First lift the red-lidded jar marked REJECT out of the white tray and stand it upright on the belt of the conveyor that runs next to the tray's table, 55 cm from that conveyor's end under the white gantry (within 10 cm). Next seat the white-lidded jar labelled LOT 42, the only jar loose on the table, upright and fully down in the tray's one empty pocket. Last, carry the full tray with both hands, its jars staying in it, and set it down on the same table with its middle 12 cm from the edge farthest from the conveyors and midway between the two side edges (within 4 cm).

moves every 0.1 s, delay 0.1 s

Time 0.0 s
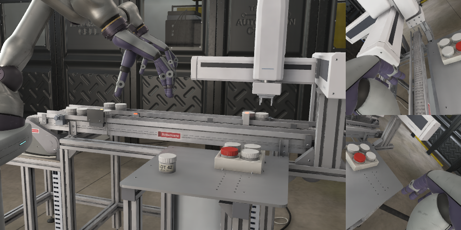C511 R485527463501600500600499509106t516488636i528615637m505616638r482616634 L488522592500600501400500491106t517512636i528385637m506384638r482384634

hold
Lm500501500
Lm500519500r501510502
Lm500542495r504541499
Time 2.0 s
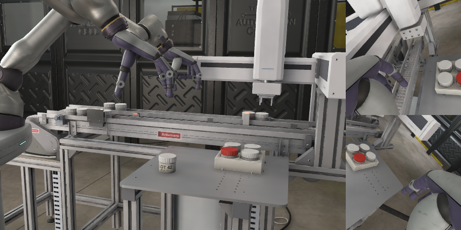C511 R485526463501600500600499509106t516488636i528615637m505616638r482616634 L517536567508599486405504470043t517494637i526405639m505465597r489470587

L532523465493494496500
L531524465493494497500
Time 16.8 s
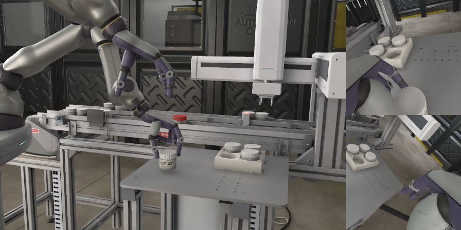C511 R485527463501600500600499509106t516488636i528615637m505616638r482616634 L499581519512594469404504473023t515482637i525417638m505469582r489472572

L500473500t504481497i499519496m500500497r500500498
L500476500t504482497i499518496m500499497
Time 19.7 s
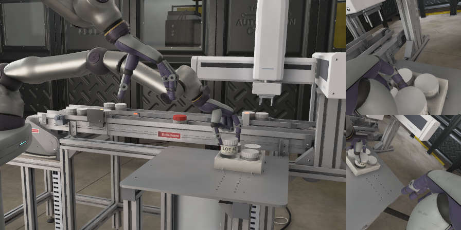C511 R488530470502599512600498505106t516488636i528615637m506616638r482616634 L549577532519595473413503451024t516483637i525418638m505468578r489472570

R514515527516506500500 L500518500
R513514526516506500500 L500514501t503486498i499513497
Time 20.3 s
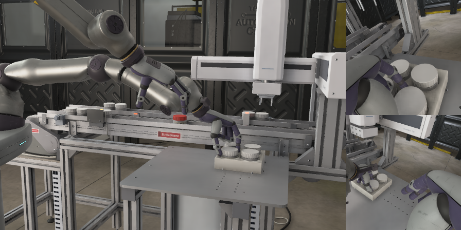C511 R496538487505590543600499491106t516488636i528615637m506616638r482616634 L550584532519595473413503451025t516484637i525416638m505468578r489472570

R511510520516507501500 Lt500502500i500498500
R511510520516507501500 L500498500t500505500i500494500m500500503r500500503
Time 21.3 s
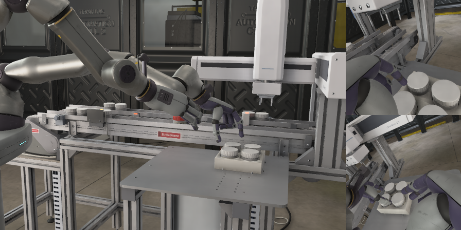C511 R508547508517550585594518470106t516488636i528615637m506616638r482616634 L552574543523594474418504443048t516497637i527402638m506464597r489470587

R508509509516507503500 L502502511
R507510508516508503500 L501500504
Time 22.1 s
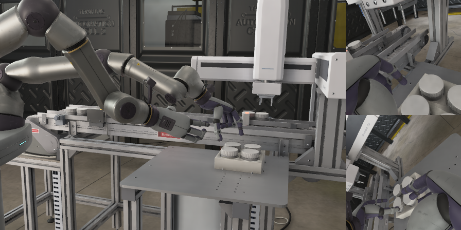C511 R515553515534509594584542466106t516488636i528615637m506616638r482616634 L553574548525594475421505439048t516497637i527401638m506464598r489470588

R504511500516507502500
R503510499515507503500
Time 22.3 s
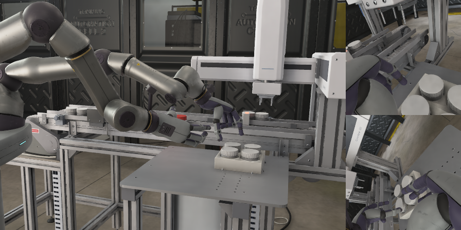C511 R516555515539498592582547467106t516488636i528615637m505616638r482616634 L553574548525594475421505439048t516497637i527401638m506464598r489470588

R501506499509504502500
hold
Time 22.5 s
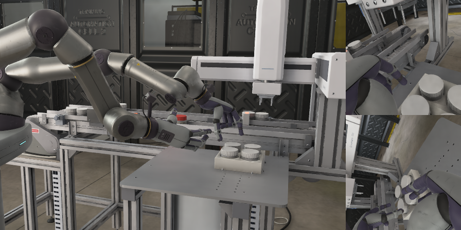C511 R517557514544487589579553469106t516488636i528615637m506616638r482616634 L553575548525594475421505439048t516497637i527401638m505464598r489470588

hold
R500500500500500500500
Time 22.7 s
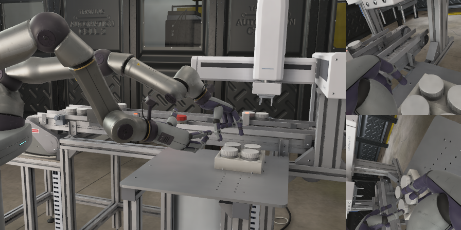C511 R517557514545486588578554469106t516488636i528615637m506616638r482616634 L553575548525594475421505439048t516497637i527401638m506464598r489470588

hold
Lt500505500i501492498m500496506r500499502
Lt499519497i502481494m500474520r499488518
Lt499531490i504465484m500435530r497453538
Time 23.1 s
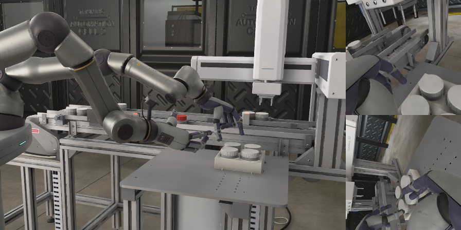C511 R517557514545486588578554469106t516488636i528615637m505616638r482616634 L553575548525594475421505439064t516504636i528392636m505456608r489466594

Lt502535482i504468483m500406512r493416530
Lt500524484i502480487m500420493r492405504
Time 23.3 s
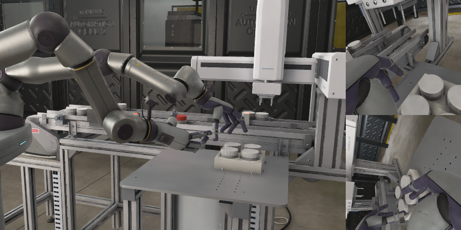C511 R517557514545486588578554469106t516488636i528615637m505616638r482616634 L553575548525594475421505439106t515522631i530373627m505417628r487439620

Lt500513489i501488490m500458487r494434486
Lt500506493m500485491r497472487
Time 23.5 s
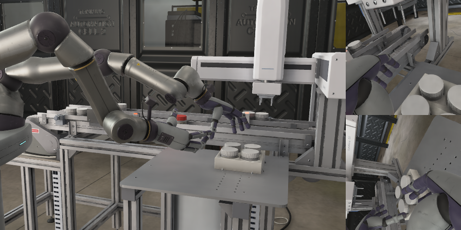C511 R517557514545486588578554469106t516488636i528615637m506616638r482616634 L553575548525594475421505439106t516537621i531361619m505362620r481373622

Lt501502496m500496497r499490493
hold
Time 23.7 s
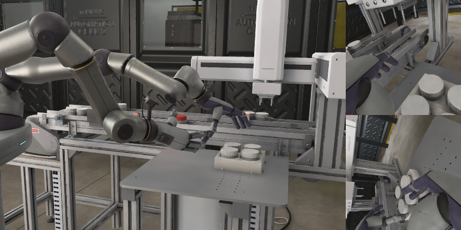C511 R517557514545486588578554469106t516488636i528615637m506616638r482616634 L553574548525594475421505439106t517540617i532356615m505355615r480358613

hold
Rt519510502i501508497m500504500r500501500
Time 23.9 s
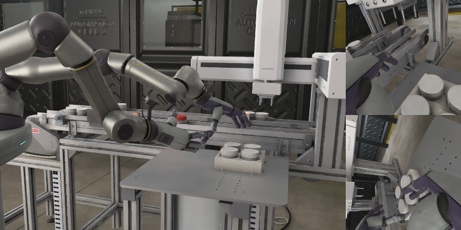C511 R517557514545486588578554469106t516488636i528615637m505616638r482616634 L553574548525594475421505439106t517541615i532355614m506355615r479355611

Rt552542496i502523488m500514497r499509497
Rt564575477i503531481m500532491r498519493
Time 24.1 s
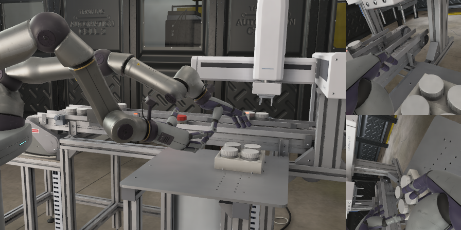C511 R517557514545486588578554469106t530494638i529620635m506618638r482617634 L553574548525594475421505439106t517541615i532355614m506355615r479355611

Rt539594455i504532475m500542480r497530485
Rt493586451i502519483m500532482r497532478
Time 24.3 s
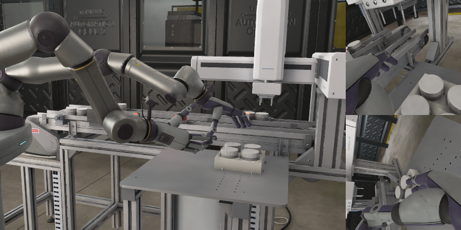C511 R517557514545486588578554469071t588561613i532648618m505649628r480637626 L553575548525594475421505439106t517541615i532355614m506355615r479355611

Rt474553469i501509490m500517487r498517487
Rt483519489i500502497m500508492r499511490
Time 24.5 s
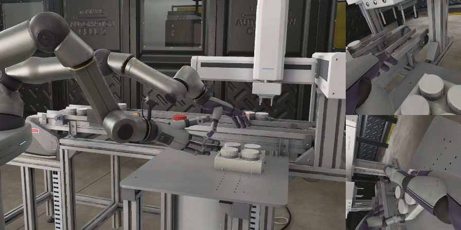C511 R517557514545486588578554469040t578602587i533655610m506663619r479652615 L553575548525594475421505439106t517541615i532355614m506355615r479355611

Rt490506498i500503496m500506493r499506493
R501501501 L500502500t500499501i500503503m500502503r500503503
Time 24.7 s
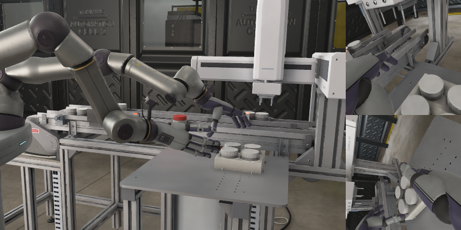C511 R517557514545486588578554469033t566612582i533656608m506667614r478657610 L553575548525594475421505439106t517541615i532355614m506355615r479355611

R506505503m500502498 L500512500t500498502i500501501m500500501
R512510506t498501500r500501498 L500523500t500496504i500503502m500501501
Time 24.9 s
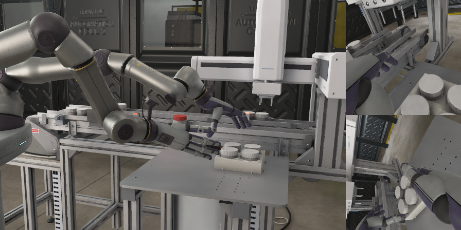C511 R518558515545486588579554469034t562614582i533658606m506670611r478660606 L553576548525594475421505439106t517540616i532357616m505356616r479357613

R516513507r500500499 L500529500t500499500i500501500
R517514507500501500500t501500500 L500529500i500501502m500502502
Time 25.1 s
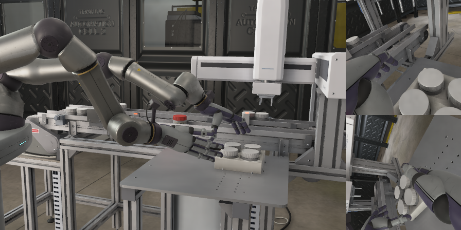C511 R521560516544486589579554469034t562614582i533659606m506670611r478661606 L553581548525594475421505439106t517538618i532358616m506356616r480358614

R518515508t499500500 L499528499
R519515509 L500522500t500498502i500501501m500502502r500502503
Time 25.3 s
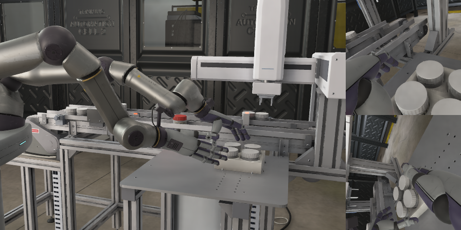C511 R525563518545486588578554469034t563614582i533659606m506670611r478660606 L553588548525594475421505439106t516539617i532358617m505357617r480358614

R518514509t497501500 L500512500t500494507i499507506m500507507r501508507
R518514510t499501500 Lt500489510i499512510m500512511r501512510
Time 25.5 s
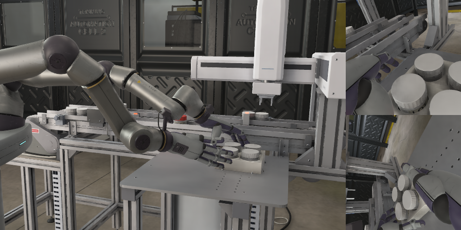C511 R530567520545486588579554469034t561614582i533659606m505670611r478660606 L553592548525594475421505439106t516536620i531360619m505359620r480361617

R515511512 Lt500489509i499512510m500513510r501513510
R512508514t502499500 Lt500490506i499512509m500513509r501512509
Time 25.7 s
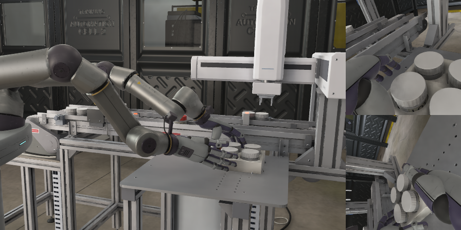C511 R533569522545486588579554469033t561614582i533659606m506670611r478660606 L553592548525594475421505439106t516530625i530367625m505366627r481368623

R508504514t501500500 Lt500493504i499512508m500513508r501511508
R505502512t499500500 Lt500495502i499512507m500512507r501512506
